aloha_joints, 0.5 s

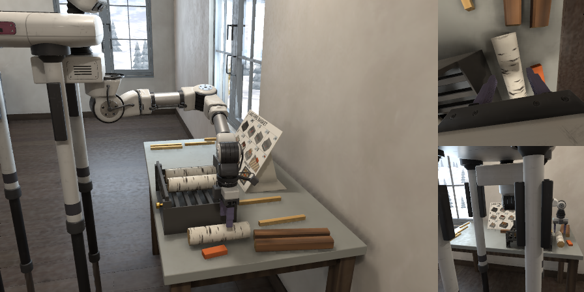R joints -12 93 106 108 92 74 -96, 598 -308 841, 0 0 -100, 0 -100 0, 64. Torso joints 676. Base. Camera 313 -1269 1424, 24 92 -32, 97 -25 2
[-0.201, 1.626, 1.850, 1.880, 1.600, 1.291, -1.674, 0.58, 0.676, 0.000, 0.000, 0.000]

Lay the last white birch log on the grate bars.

[-0.196, 1.610, 1.874, 1.907, 1.636, 1.271, -1.713, 0.58, 0.676, 0.000, 0.000, 0.000]
